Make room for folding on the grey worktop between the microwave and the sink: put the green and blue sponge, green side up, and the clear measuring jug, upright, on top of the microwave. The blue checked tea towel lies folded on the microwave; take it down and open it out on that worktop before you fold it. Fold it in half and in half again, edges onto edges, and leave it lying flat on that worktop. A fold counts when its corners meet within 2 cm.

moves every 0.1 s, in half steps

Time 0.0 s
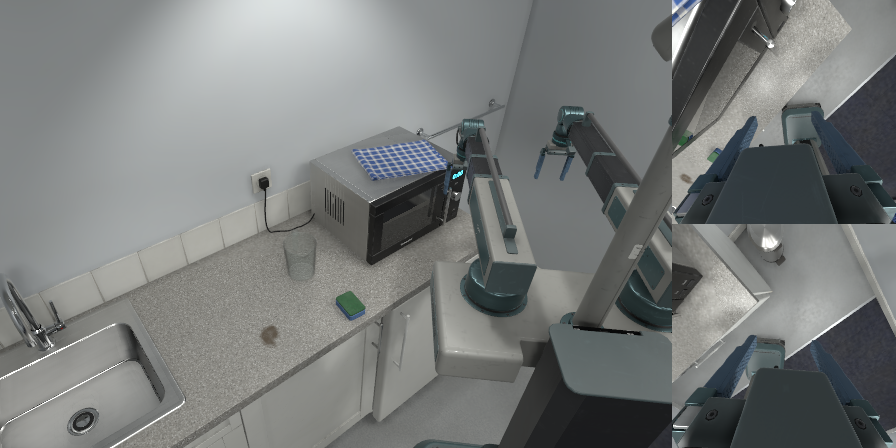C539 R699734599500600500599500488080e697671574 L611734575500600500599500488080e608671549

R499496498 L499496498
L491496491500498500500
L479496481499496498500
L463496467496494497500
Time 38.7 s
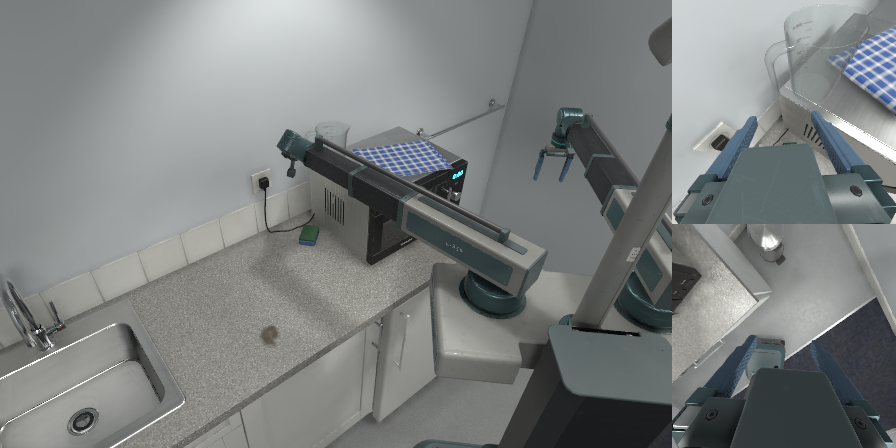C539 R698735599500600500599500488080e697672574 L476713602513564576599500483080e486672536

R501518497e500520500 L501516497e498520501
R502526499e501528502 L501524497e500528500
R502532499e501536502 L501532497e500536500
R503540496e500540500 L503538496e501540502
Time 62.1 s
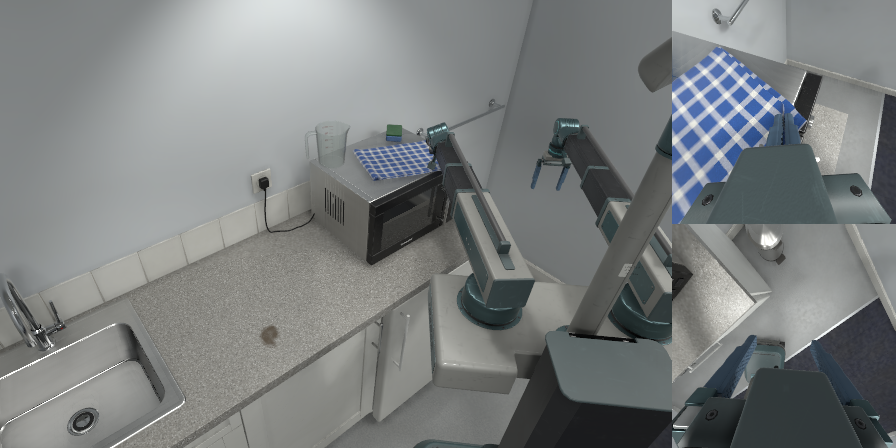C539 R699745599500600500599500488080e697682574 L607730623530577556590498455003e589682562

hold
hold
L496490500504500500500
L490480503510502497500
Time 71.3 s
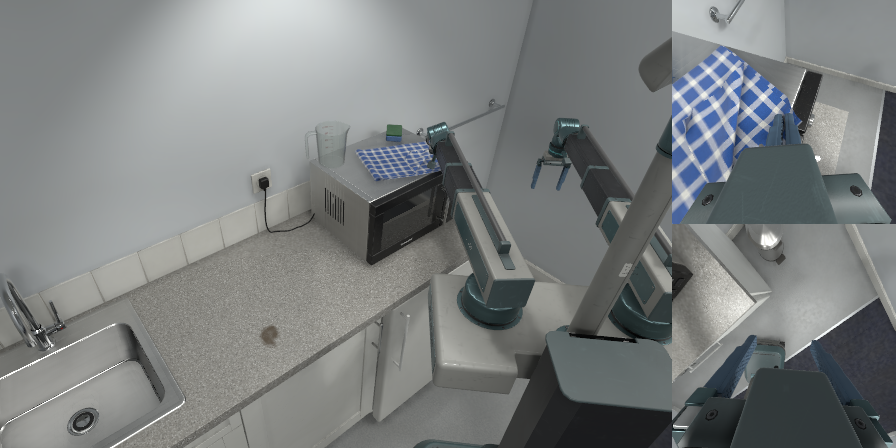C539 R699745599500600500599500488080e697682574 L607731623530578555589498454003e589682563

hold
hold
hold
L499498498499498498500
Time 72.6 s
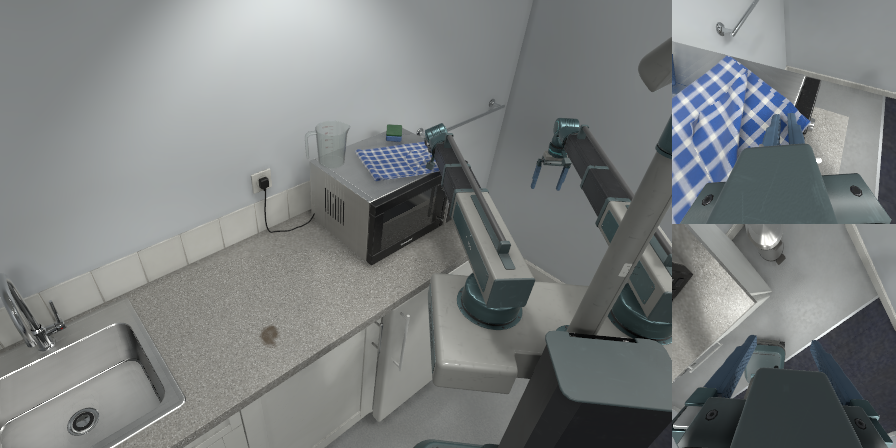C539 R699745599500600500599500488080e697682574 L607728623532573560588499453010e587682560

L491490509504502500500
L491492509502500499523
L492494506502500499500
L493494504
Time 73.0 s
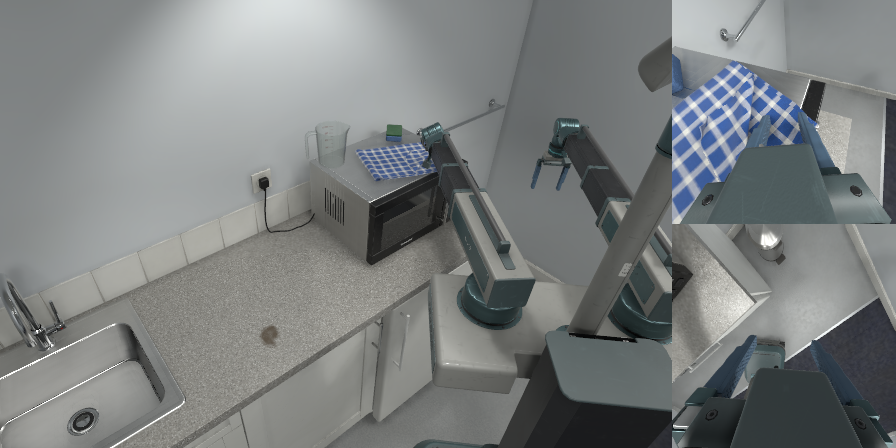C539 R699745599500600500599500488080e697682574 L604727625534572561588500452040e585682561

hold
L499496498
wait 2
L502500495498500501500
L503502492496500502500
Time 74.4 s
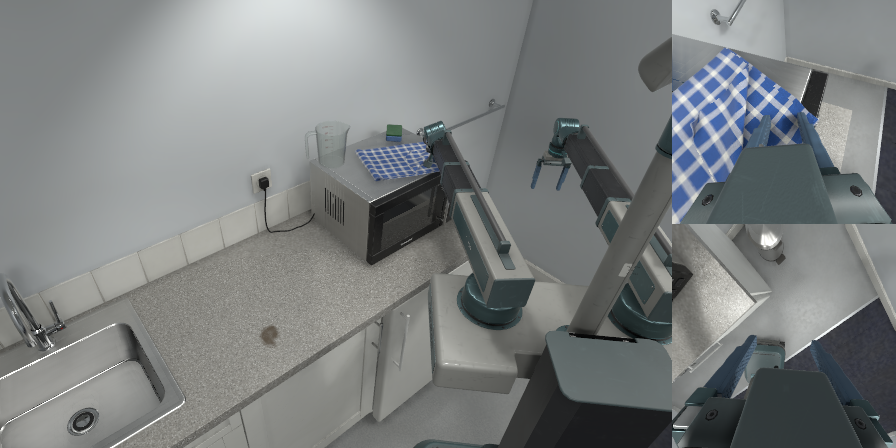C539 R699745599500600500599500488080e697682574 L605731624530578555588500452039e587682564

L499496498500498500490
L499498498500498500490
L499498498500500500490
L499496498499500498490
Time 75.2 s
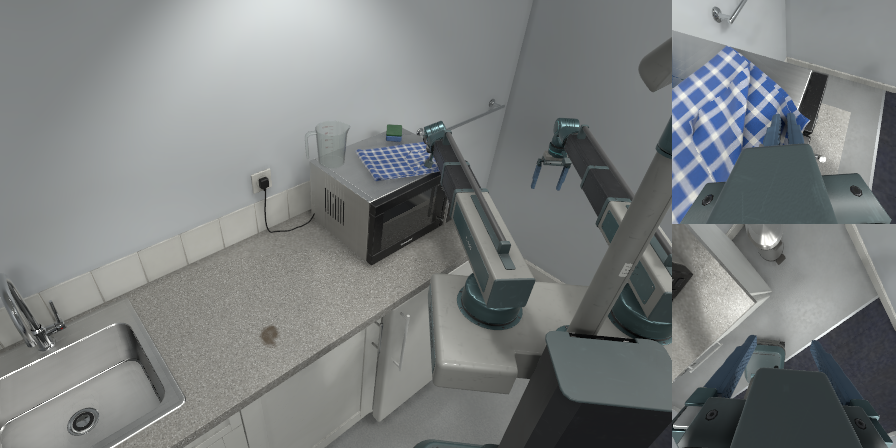C539 R699745599500600500599500488080e697682574 L605731624530578555589498455009e587682564

hold
L499498498500500500500
hold
L499496498499498498500
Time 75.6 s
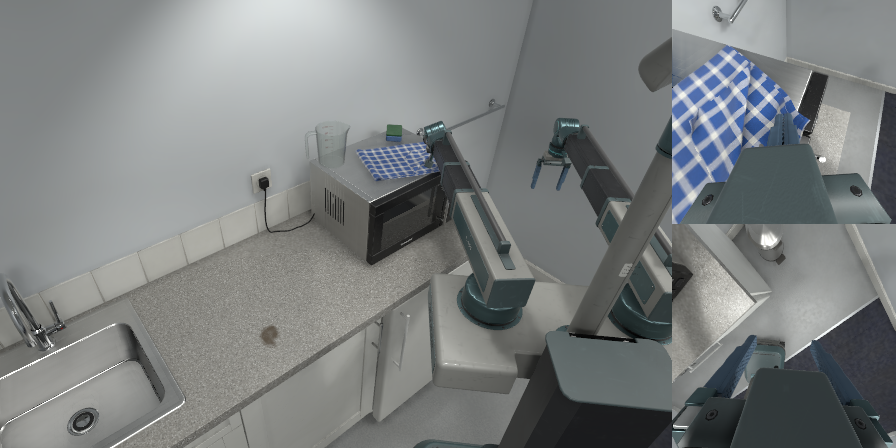C539 R699745599500600500599500488080e697682574 L605731624530578555589497455000e587682564

hold
hold
hold
L499490498504500500500
L499484498511500499500
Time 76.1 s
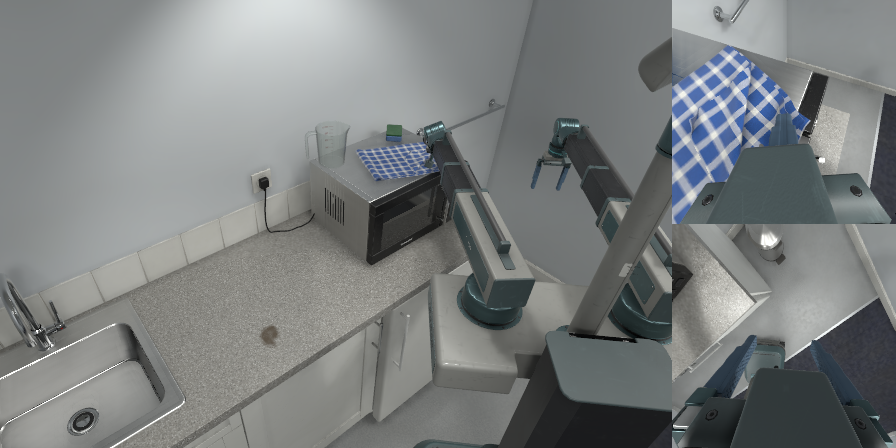C539 R699745599500600500599500488080e697682574 L605730624530577556590497456000e587682564

L498478496514500497500
L499476494514496497508
L501486493508484498500
L501498493500474500514
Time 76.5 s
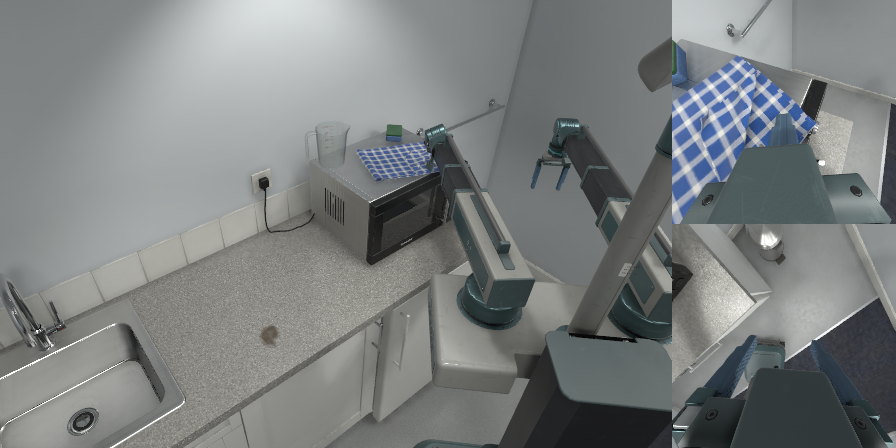C539 R698745599500600500599500488080e697682574 L604727624528572564592499460000e588682558

L501504493496468502500
L499504494495464503507
L500502491496462502500
L500498491498462501507
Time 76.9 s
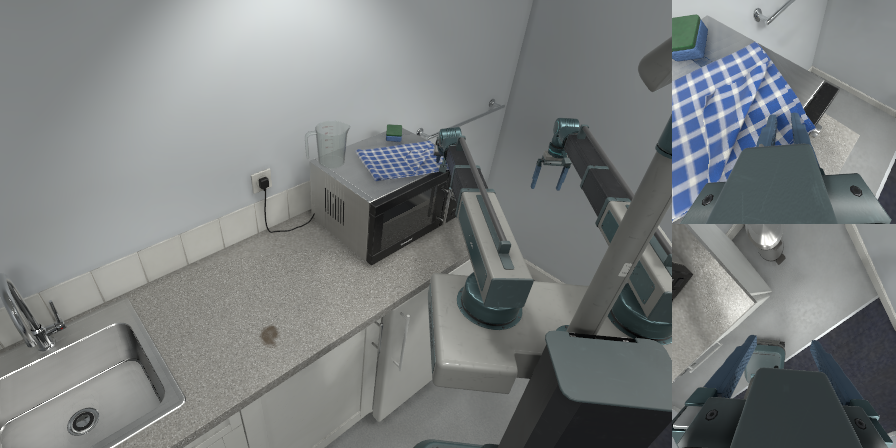C539 R699745599500600500599500488080e697682574 L605729623510574566599500485021e598682555

L498496492501462502500
L498494492503462501507
L500490491505462502500
L501488493505464502504
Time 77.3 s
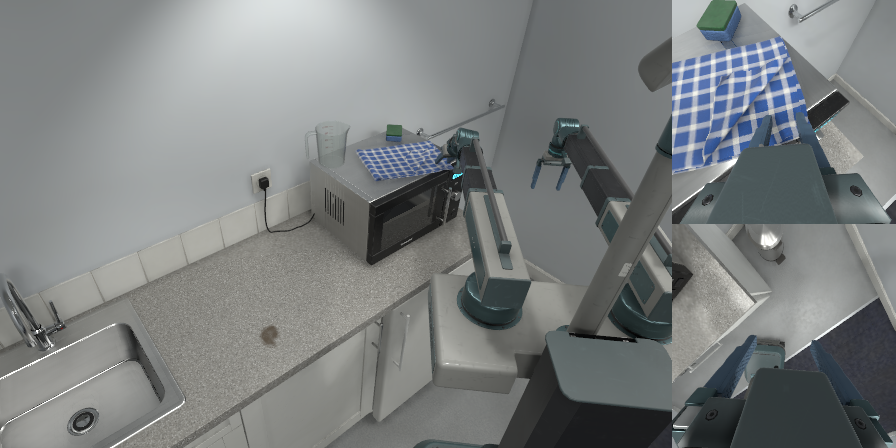C539 R699745599500600500599500488080e697682574 L605728621490573567599501514035e608682553

L501488493507470501500
L499488494506478499500
L500492496504488500500
hold
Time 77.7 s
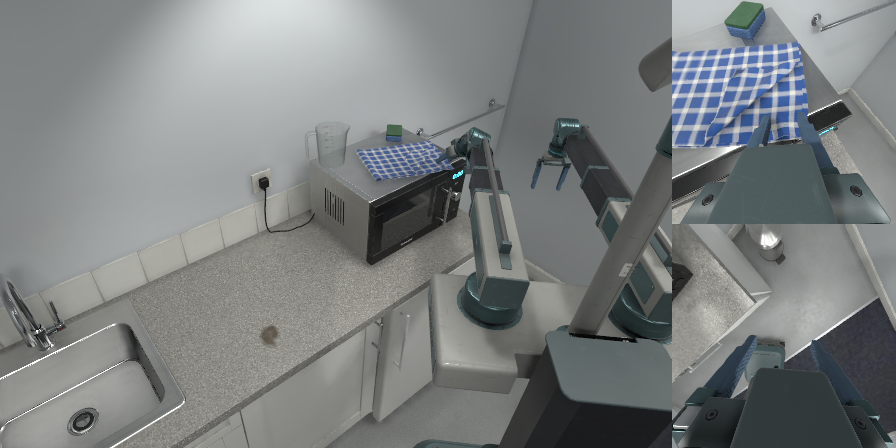C539 R699745599500600500599500488080e697682574 L605726620478571567595500530039e614682553

hold
L500500496497500499500
L500506496495500498500
L501510497492500497500
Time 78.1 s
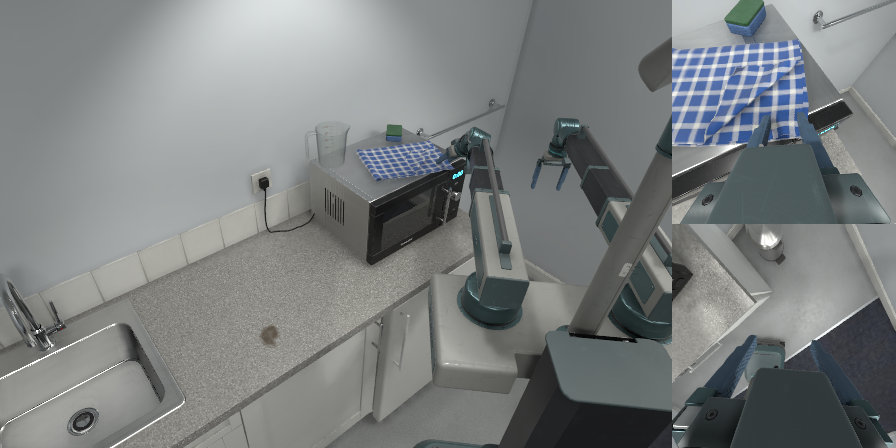C539 R699745599500600500599500488080e697682574 L605727620478572566595500531039e614682554

L501512497490500498500
L501512497489500497500
L499510498492500497495
L498504496495500498500
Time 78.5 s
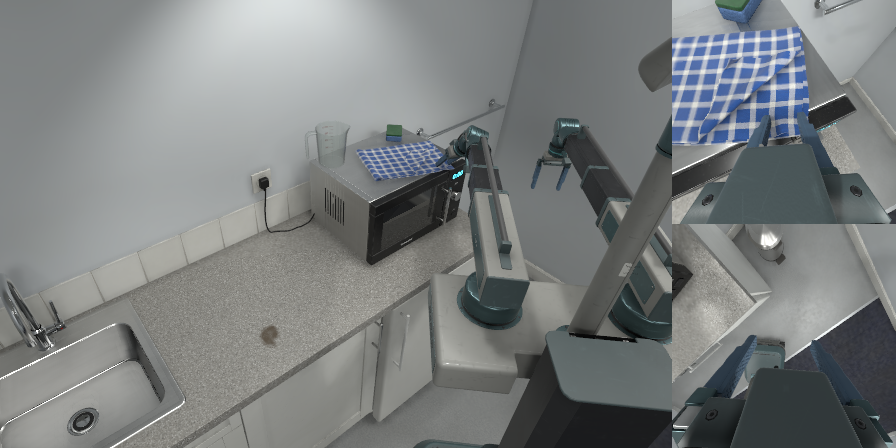C539 R699745599500600500599500488080e697682574 L605730620480577560595500531039e614682557

L499500498499500498490
L501498497499498498490
L501496497500498500490
L499496498502498499490
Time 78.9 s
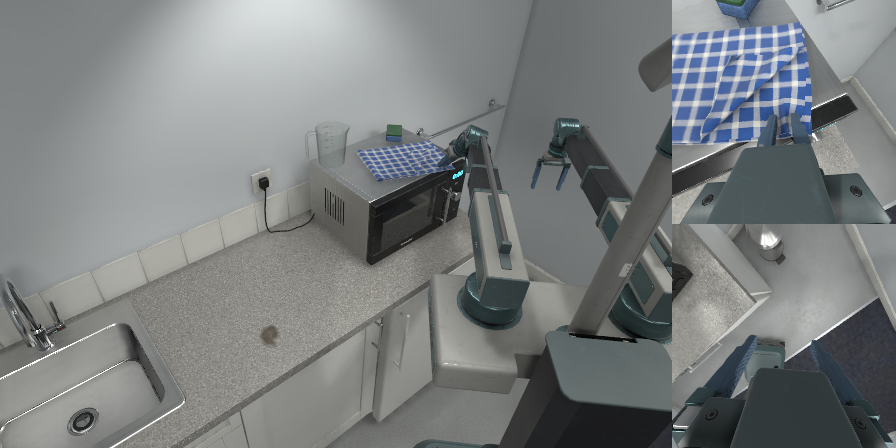C539 R699745599500600500599500488080e697682574 L605731620480578559595500532020e614682557

L499496498501498497491
L499498498501498497492
L499496498499498498495
hold
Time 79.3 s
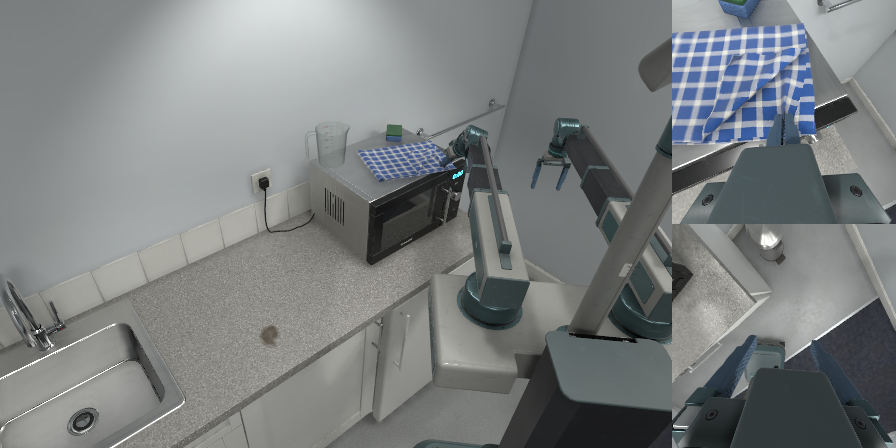C539 R699745599500600500599500488080e697682574 L605731620481578560594498533003e614682557

L501496497502500499500
hold
L499498498500498500500
L499498498499498498500
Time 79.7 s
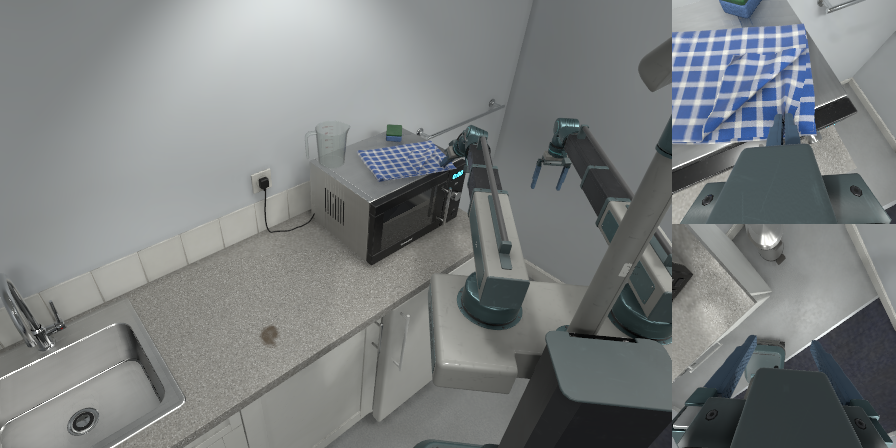C539 R699745599500600500599500488080e697682574 L605731620481578560594498533003e614682557

hold
L499496498
L499496498502498499500
hold
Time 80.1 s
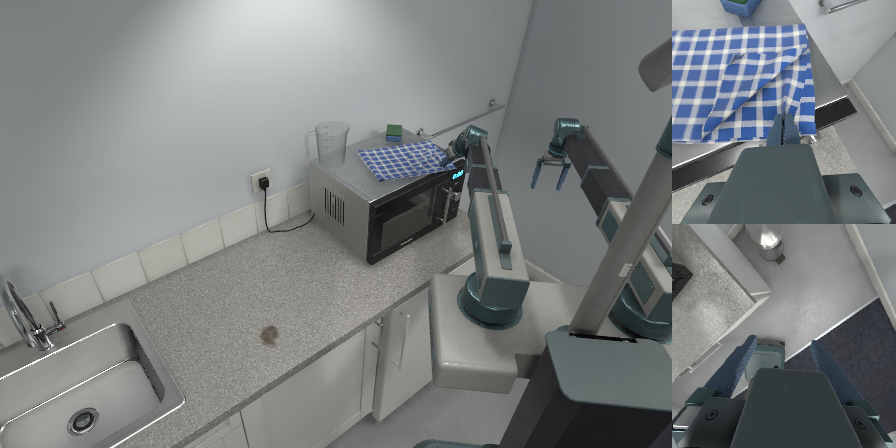C539 R699745599500600500599500488080e697682574 L605731620481578560594497535003e614682557

L501496497500500500500
hold
hold
L497490499505502502500
L495482498509502504500
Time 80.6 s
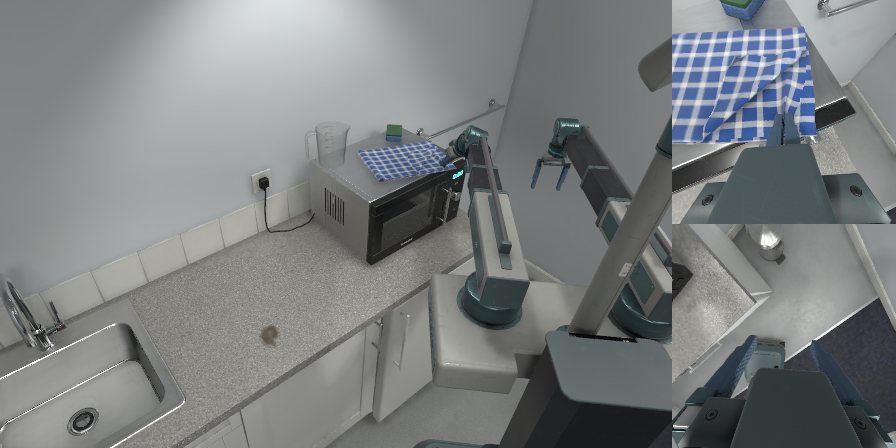C539 R699745599500600500599500488080e697682574 L605730620480576562594497534003e614682557

L487470497517502507500
L485458497523506511500
L477452494527508509500
L471452492528510502500
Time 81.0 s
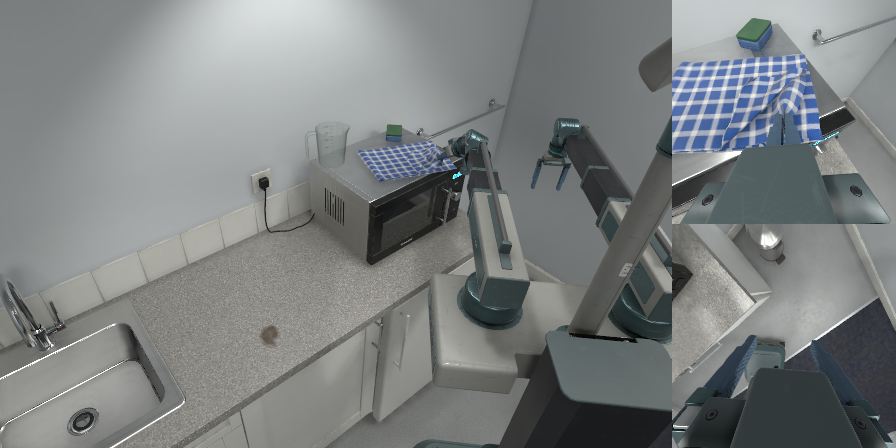C539 R699745599500600500599500488080e697682574 L601723620479565573595498530003e611682549

L465452489528512497500
L460450487529514494500
L460450487527514491500
L462454488525514492500
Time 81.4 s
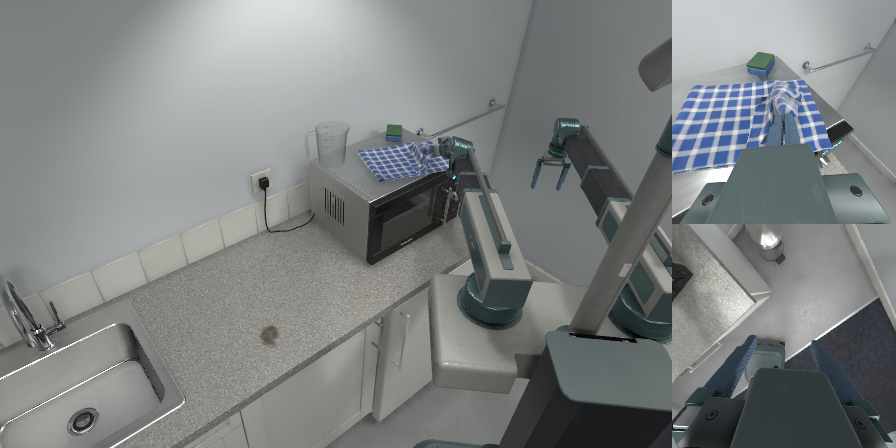C539 R699745599500600500599500488080e697682574 L592712617490548587598488518003e599682538

L472462489520510494500
L480472492514506497500
L491484496508504498500
L496492497
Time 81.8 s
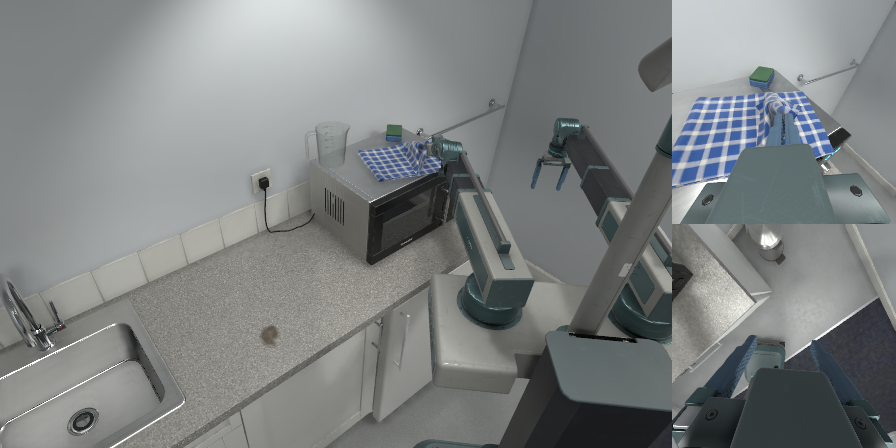C539 R699745599500600500599500488080e697682574 L588707616495540591598484512003e592682533

hold
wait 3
R492496497505498502500 L494492492504500498500
R482496500510496502492 L484484486505502497500
R469494500515494503500 L470476477512504496500
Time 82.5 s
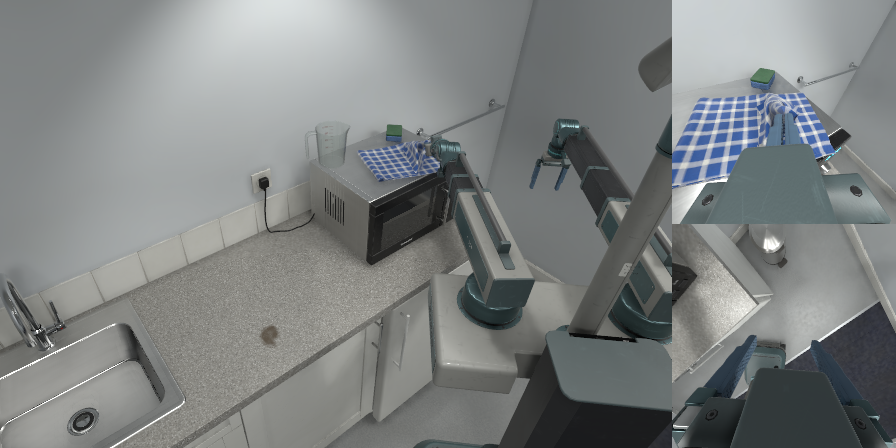C539 R697745600499600503599501490080e695682572 L587706615496538592598483511003e590682532

R457492504521494505485 L460468471513504495500
R448488504526492507500 L453462465517506494500
R442484505531490509478 L447458462519506493500
R437480505531488509500 L443454459521506492500
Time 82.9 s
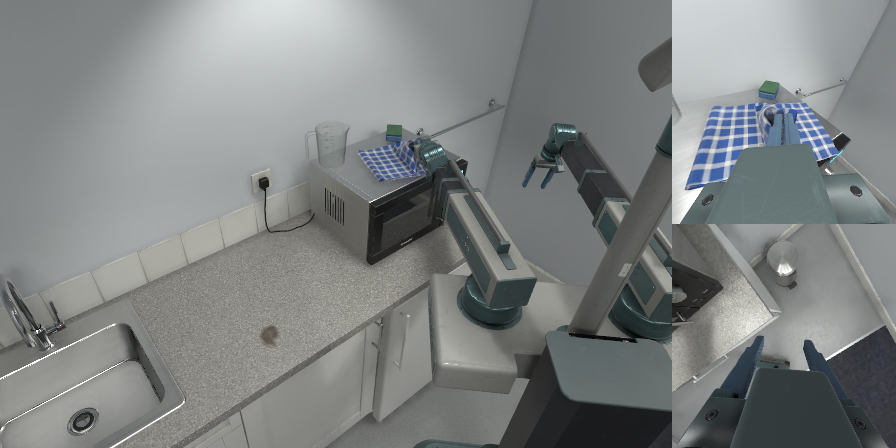C539 R686743601493597522600508497057e689682562 L577699608501528596597477505003e580682523

R436476506532488506494 L441452458522506491500
R431472510532490506500 L441454458521506492500
R427470510531490504496 L445458458519506493500
R422468515530488502500 L447464457516504492500
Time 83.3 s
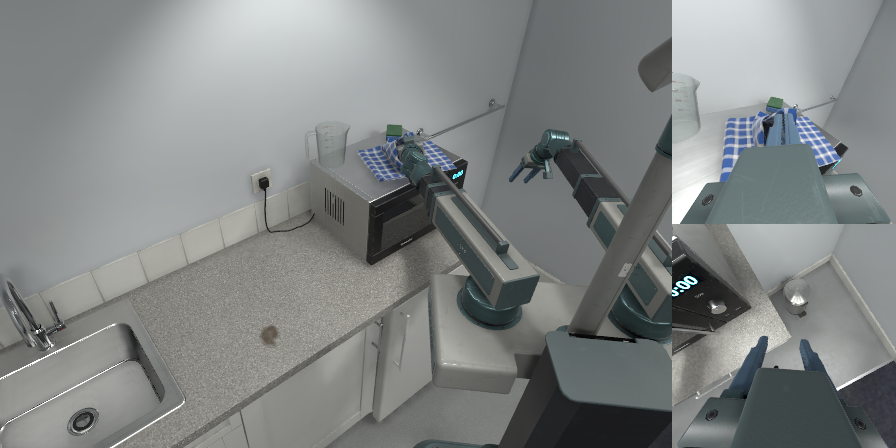C539 R670738603487589543599511508047e679682551 L563690599507513599596471497003e567682513

R415466519529488503496 L447470457512504492500
R410466521528488502500 L447476457510504493500
R408464522527488500500 L448478459508502494500
R408464522526488498500 L450480458507502492500
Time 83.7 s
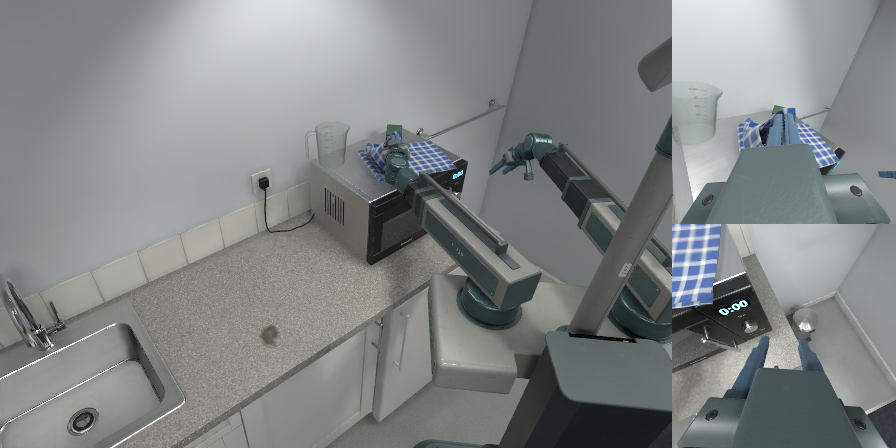C539 R650731608481578559598509519043e666682546 L551686590510506599594466493003e556682505

R408464522524490499496 L451482457507502492500
R409468524521492498500 L450484458505502493500
R412474525516492496500 L450486458505502493500
R414484530510492497500 L451488457504502494500
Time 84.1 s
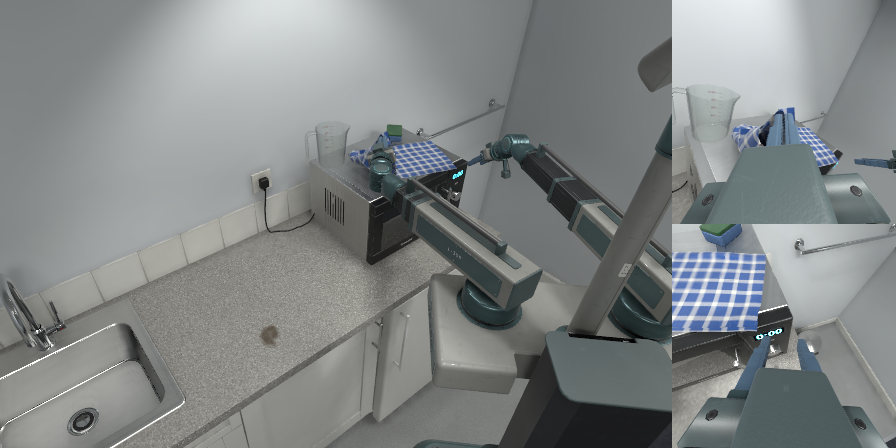C539 R630725613478569569596504527039e650682546 L540683581512501599592461490003e547682498

R418494533503494496500 L451492457
R427502533497496495500 L457494464501500497500
R438506527495498496500 L464496469500500496500
R456506520496498497500 L474496475
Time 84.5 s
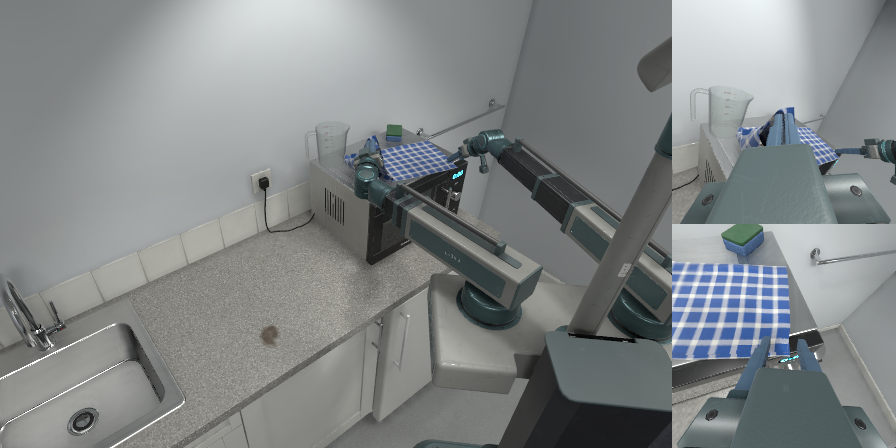C539 R613726621478570568595500530039e635682554 L530682574512500599590458489003e539682492

R472504512496498497500 L484496481
R488500504 L493494490
L500496496
hold
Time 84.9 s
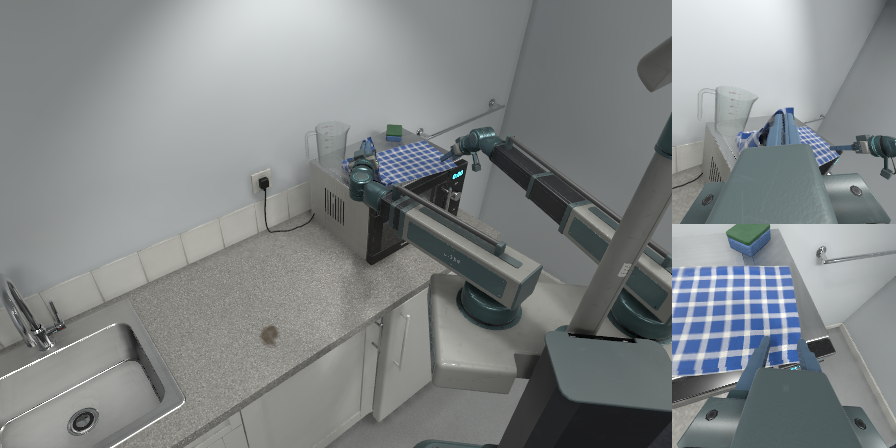C539 R609727623479571567595500531039e631682557 L527682572512500599590458489003e537682490

hold
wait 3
R504496495 L504494495502500499500
hold
hold
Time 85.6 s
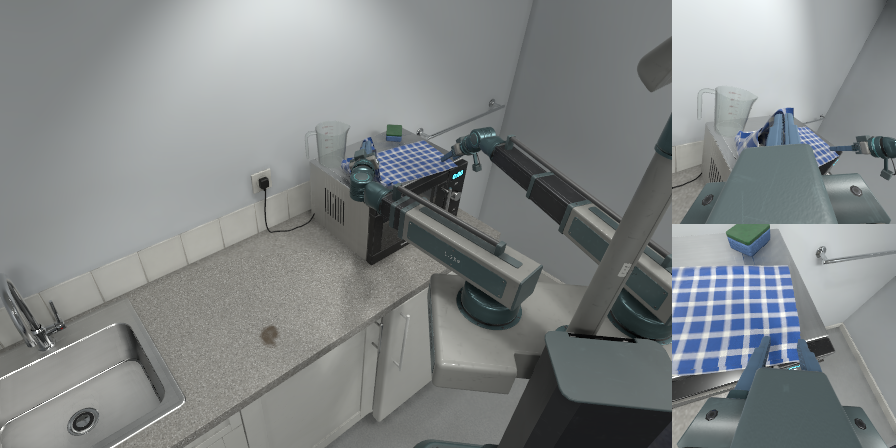C539 R609727622479571567595500531039e632682557 L528682571512500599590458489003e537682490

hold
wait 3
R504500498498508501497
R504502500496518500496
R504504503496528500500 L503498496
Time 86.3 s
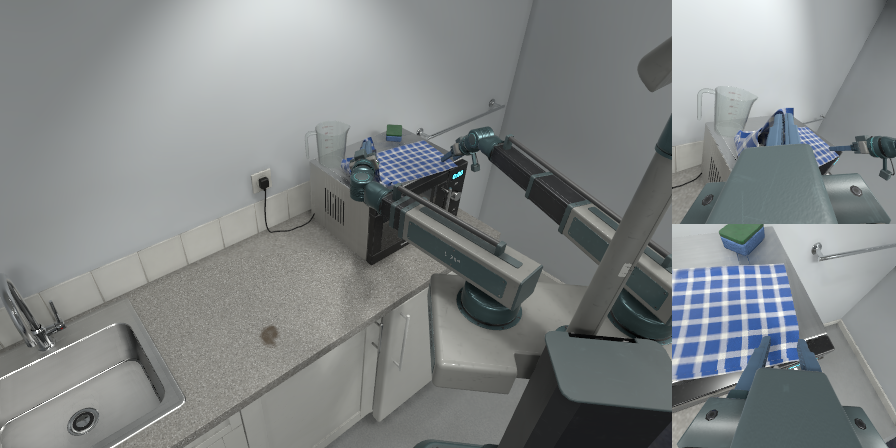C539 R610727623483572567597500524039e630682557 L528682571512500599590458489003e537682490

R505506502496534500500
R507504501496538500500
R507500501497538499496
R506496504499538498500
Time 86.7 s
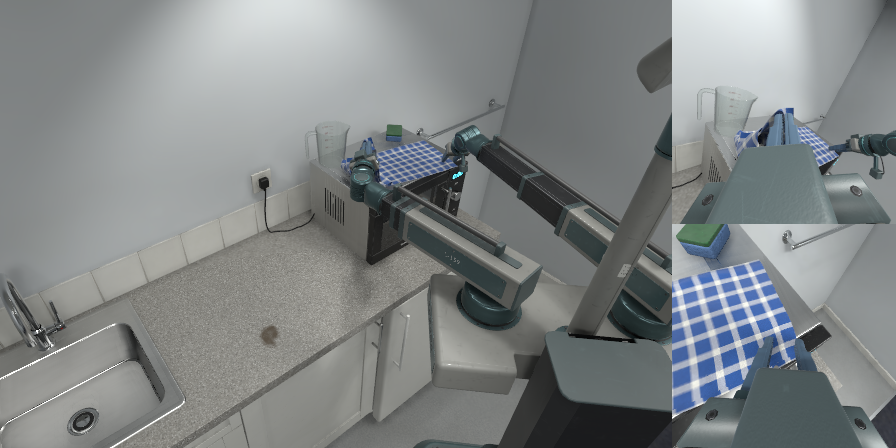C539 R611729624501574567600501497031e620682559 L528682571512500599590458489003e537682490

R506494504500538500500
R507492501502532499500
R506490499502524499500
hold
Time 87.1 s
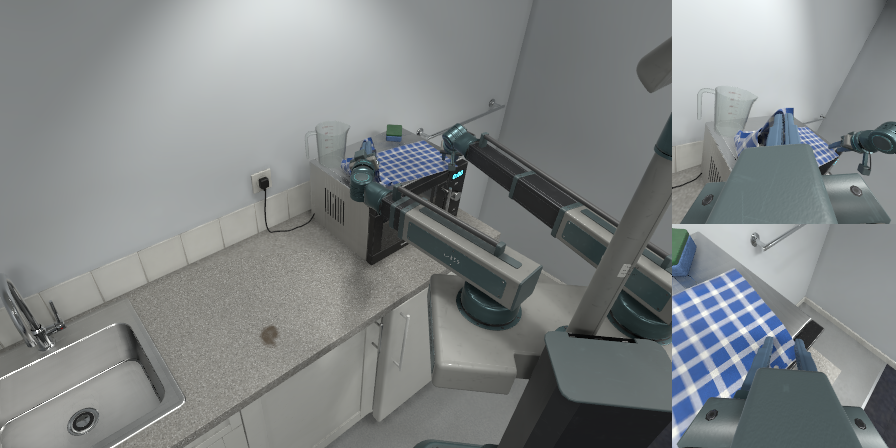C539 R611728625517573566597500475031e612682561 L528682571512500599590458489003e537682490

R503494496500504500500
hold
hold
R502496499
